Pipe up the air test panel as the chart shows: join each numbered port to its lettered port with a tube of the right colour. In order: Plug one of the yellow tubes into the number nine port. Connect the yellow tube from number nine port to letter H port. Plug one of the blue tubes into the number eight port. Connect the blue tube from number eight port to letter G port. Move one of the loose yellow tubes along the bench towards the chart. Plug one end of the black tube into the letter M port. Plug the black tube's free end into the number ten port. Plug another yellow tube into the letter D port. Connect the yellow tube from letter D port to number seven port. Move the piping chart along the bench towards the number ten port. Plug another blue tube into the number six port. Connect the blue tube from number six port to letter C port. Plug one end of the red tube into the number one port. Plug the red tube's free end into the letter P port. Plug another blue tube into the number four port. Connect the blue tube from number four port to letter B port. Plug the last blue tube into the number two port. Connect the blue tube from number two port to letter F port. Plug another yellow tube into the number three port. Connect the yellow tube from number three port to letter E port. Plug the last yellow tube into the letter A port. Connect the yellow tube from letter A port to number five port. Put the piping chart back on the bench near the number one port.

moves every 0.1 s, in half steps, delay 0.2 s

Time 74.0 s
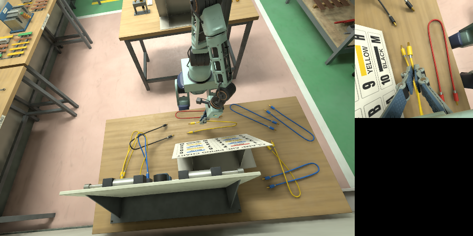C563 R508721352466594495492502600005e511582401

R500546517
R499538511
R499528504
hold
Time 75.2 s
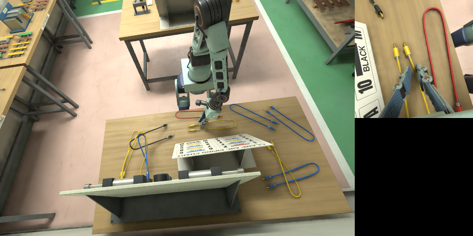C563 R508735357467594492491505599023e514587389

hold
R499492498500498500500
R496470495501492504500
R493450492504484505500
R488446485508474504500
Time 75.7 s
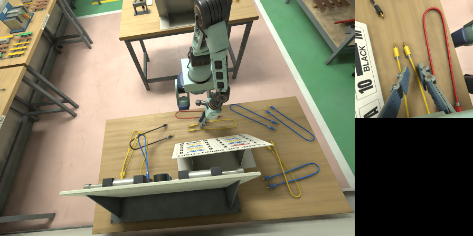C563 R508734357467594492490505599026e514587390

R480456479509468501500
R477470476511464501500
R479478476511464501500
R479484476511464501500
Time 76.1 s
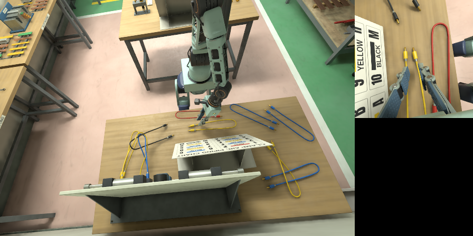C563 R505724354466593490473500596026e511583401

R477488476511464501500
R476490474511464501500
R479490476510464503500
R480492477509464501500
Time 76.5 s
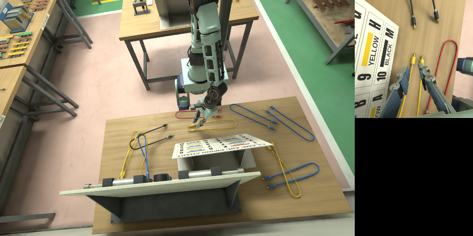C563 R500720349468594489448492585026e509582404

R480492479509464501500
R480492484507464502500
R482492485506464500500
R483490487506464500500
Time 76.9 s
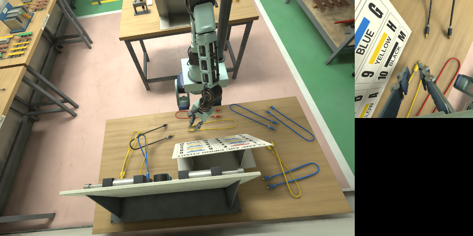C563 R496718344471595488427486567026e507582404

R483490489506462500500
R484492491506462500500
R484492491506464500500
R487490492506464500500
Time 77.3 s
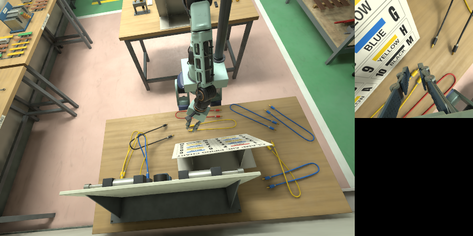C563 R492716341475596485411483543026e505581407

R488490496506462500500
R486492496506462500500
R486492496506464498500
R489490498506464498500
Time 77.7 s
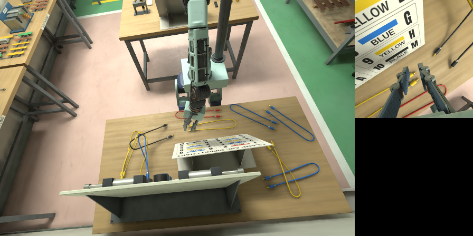C563 R489714339479596483403482516026e504581409

R489490499506462498500
R487492500506462498500
R487492500506462500500
R486492503506464500500
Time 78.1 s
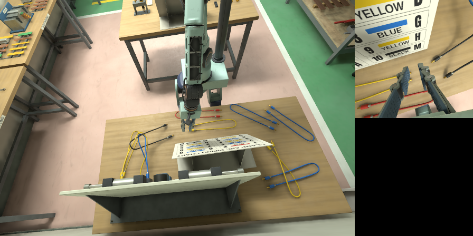C563 R486712339485597483402483488026e503580411

R486494503506462500500
R484496503506462500500
R485496505506462500500
R483496506504462501500
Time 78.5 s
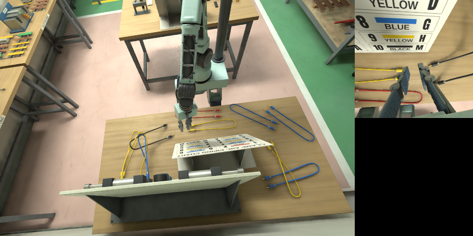C563 R483710339490598484409484461026e502580412

R481498506504464501500
R482498508505464502500
R480500509505462502500
R478500510505462502500
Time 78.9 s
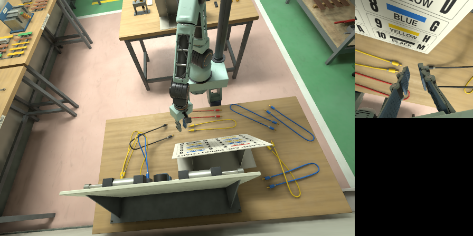C563 R479710340494599485424486436026e500580412

R477502512507464502500
R475504515504464501500
R474506515504464501500
R472506518505462502500
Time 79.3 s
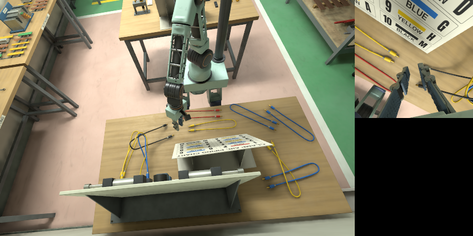C563 R475710343497599489445488417026e498581411

R472508516505462502500e479502501
R474508515503464503500
R472508516503464503500
R475506515503462503500
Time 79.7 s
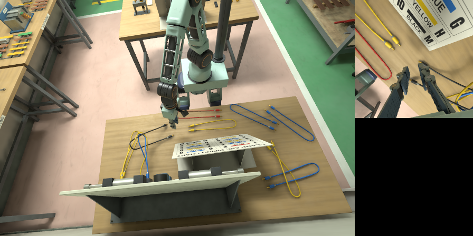C563 R469711346498600491471491405026e495581411

R475506515503462503500
R475508515503462503500
R475508513501464504500
R476506510501464504500
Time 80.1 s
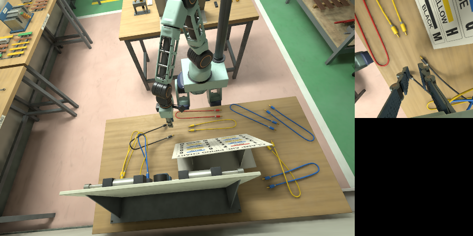C563 R463713349499600493499493400026e491582411

R476506510502462506500
R478506510501464504500
R478508510501462504500
R477512508501464504500
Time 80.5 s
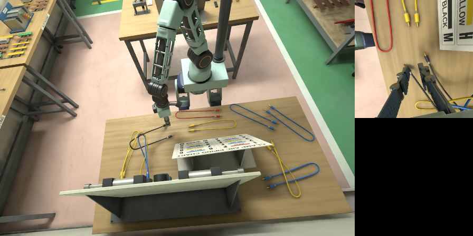C563 R458714352498600494527495404026e488583411

R479518505501464504500
R479528505501464504500
R481538506502468506500
R489544504502478506500
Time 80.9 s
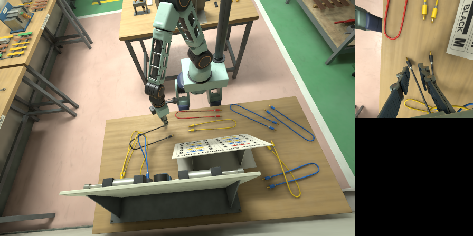C563 R453717354497600494552497415026e484584411

R496540501501488504500
R498522501
R500506500
hold
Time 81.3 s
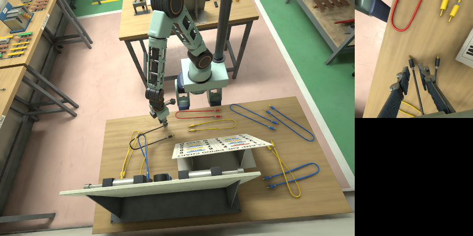C563 R450726354495600495567500426026e477587406

hold
R500518506
R499534511500498500500
R499536509
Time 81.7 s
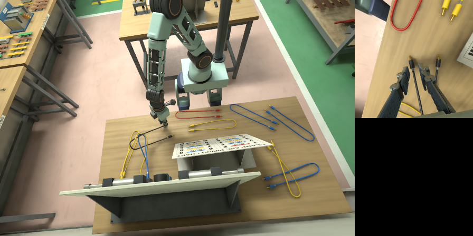C563 R450727354494600495567500426026e477587406

R501528502
R503518501
R500506500
hold
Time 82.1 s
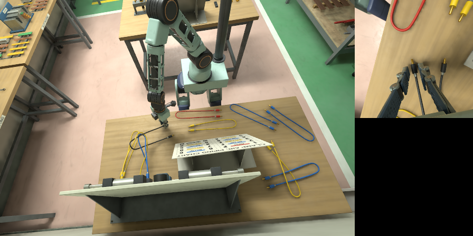C563 R450734356495600495568500426026e473590402

hold
R500500500500500500475
hold
hold
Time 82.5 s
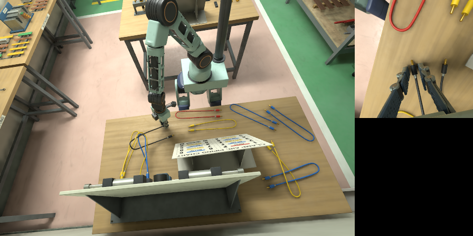C563 R450734356494600495568500426025e473590402

hold
hold
hold
R499486498
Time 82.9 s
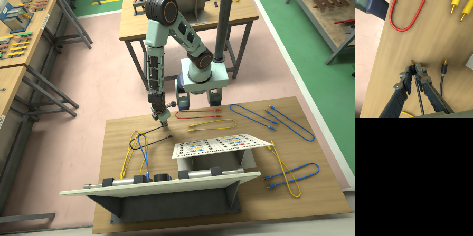C563 R450734356494600495568500426013e473590402

R499460498502502499500
R497434499502506499500
R497414497501510497500
R496404493502514495500
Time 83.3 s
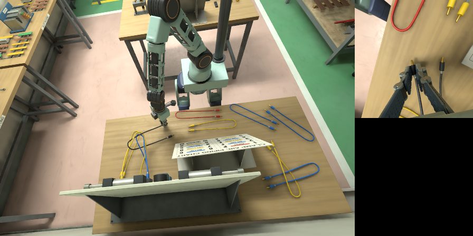C563 R450729356494600496567501425013e475588404

R495396491506520492500
R495396491507526489500
R494394487504530488500
R492398488504532486500
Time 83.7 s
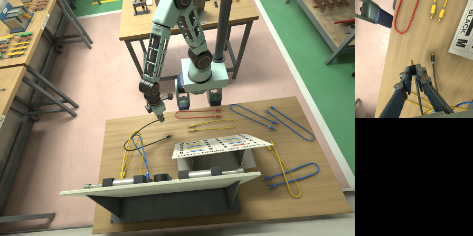C563 R449707355498600498557500418013e486583413

R492404488504534486500
R492410488504536486500
R492416490504536486500
R492420490503536484500
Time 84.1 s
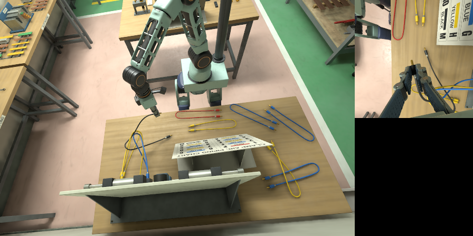C563 R448686352507600500535498406013e492581416

R490422491501536485500
R490422491499536485500
R490422491499534485500
R490424491499534485500
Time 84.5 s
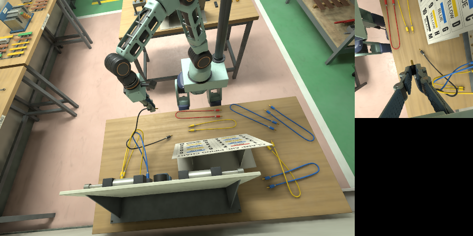C563 R446668350518598498509496400013e491581416

R489424491497536486500
R489422493496534489500
R492422494496534489500
R491420492495536487500
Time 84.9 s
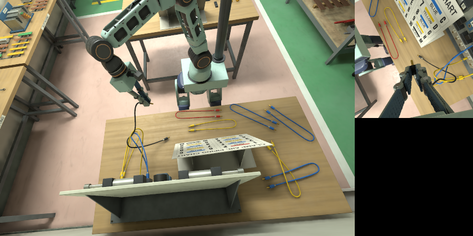C563 R444651348526596490482495402013e489582416

R491418492494536487500
R490418495494534487500
R492416494492534490500e492500509
R490418495492536490500
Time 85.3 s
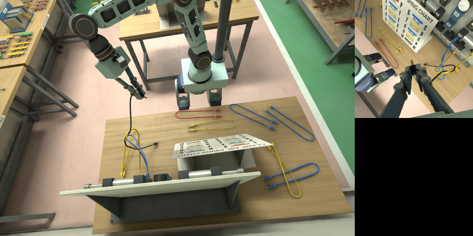C563 R442634347530593479457493410013e488582416

R492418496490536491500
R492416494490534491500
R492416494491534492500
R492416494491536492500
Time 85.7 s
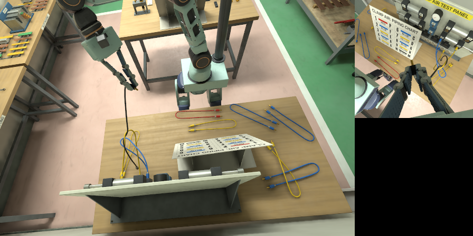C563 R440616345530589465435492425013e488582418

R492416494489536493500
R492418494487534494500
R492416494487534494500
R491416492488534496500
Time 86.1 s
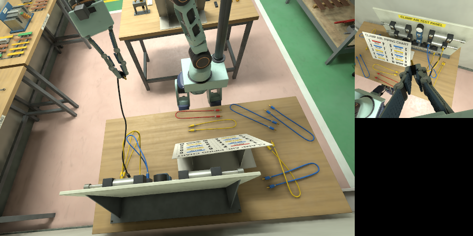C563 R439598344523584451417491445013e487582418

R493416492488534496500
R493422492489534498500
R494428494489530498500
R496438495489524499500
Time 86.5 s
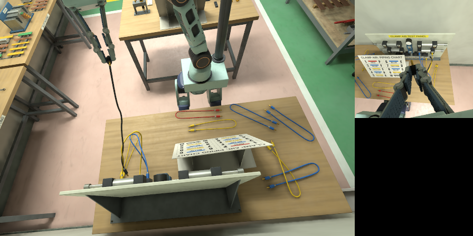C563 R437579342512579439405490469013e486582418

R494452496492520501500
R496470495494514500500
R499486496
hold
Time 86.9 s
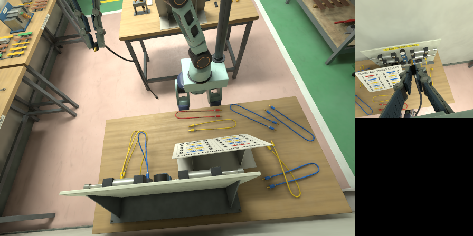C563 R436567341501574433401489487013e484583417

hold
hold
hold
hold
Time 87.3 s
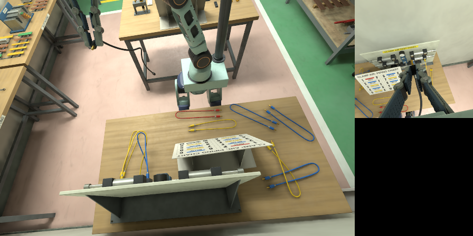C563 R436566341500573432401489488013e484583416

hold
hold
hold
hold
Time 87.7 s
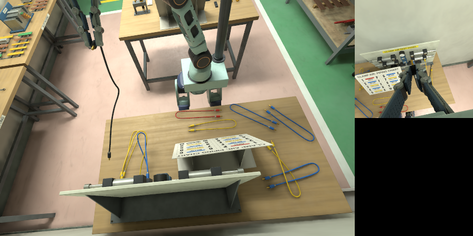C563 R436566341500573432401489488013e484583416

hold
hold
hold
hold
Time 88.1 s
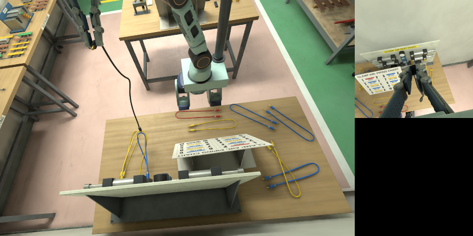C563 R436566341500573432401489488013e484583416

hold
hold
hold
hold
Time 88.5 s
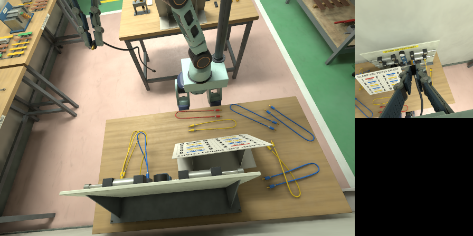C563 R436566341500573432401489488013e484583416

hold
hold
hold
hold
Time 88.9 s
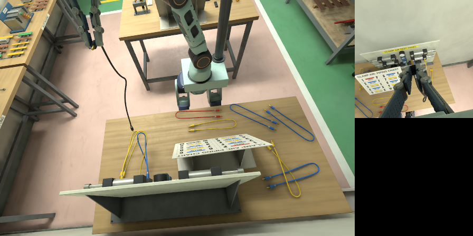C563 R436566341500573432401489488013e484583416

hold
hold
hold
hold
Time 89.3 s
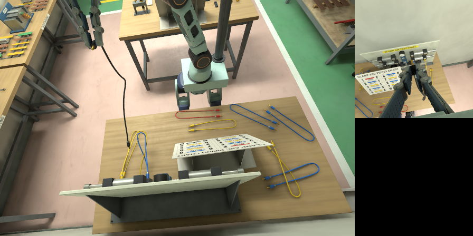C563 R436566341500573432401489488013e484583416

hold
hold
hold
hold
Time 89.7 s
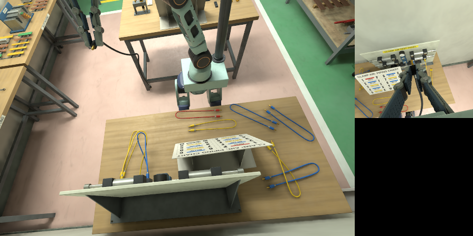C563 R436566341500573432401489488013e484583416

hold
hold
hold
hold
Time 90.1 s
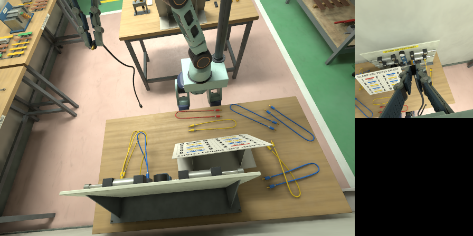C563 R436566341500573432401489488013e484583416

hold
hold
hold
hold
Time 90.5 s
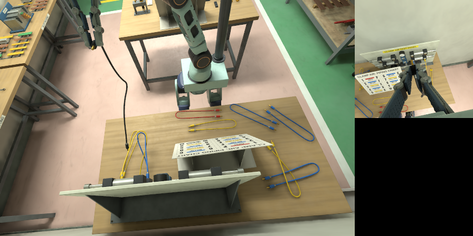C563 R436566341500573432401489488013e484583416

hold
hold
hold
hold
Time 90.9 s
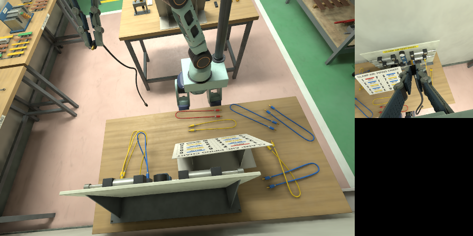C563 R436566341500573432401489488013e484583416

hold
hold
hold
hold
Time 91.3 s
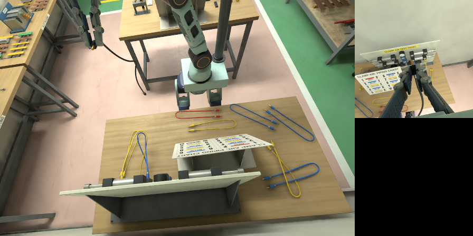C563 R436566341500573432401489488013e484583416

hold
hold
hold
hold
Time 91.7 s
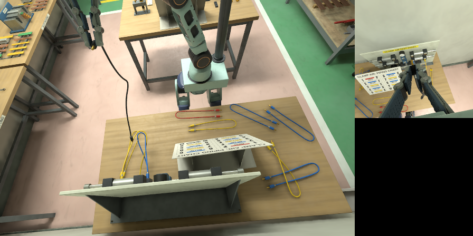C563 R436566341500573432401489488013e484583416

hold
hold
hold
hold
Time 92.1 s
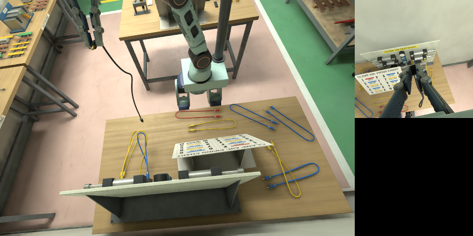C563 R436566341500573432401489488013e484583416

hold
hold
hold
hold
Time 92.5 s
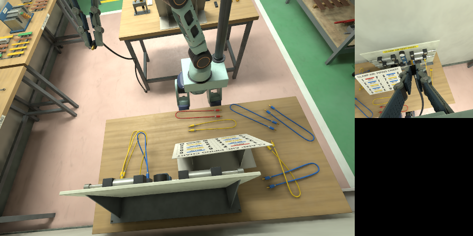C563 R436566341500573432401489488013e484583416

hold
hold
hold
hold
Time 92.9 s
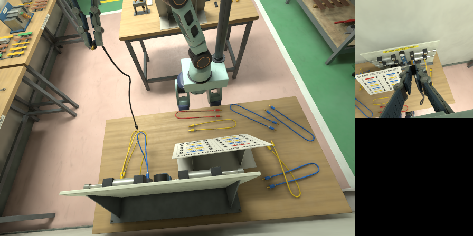C563 R436566341500573432401489488013e484583416

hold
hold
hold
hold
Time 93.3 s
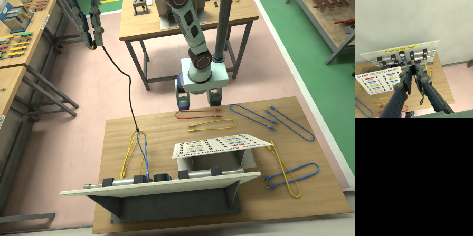C563 R436566341500573432401489488013e484583416

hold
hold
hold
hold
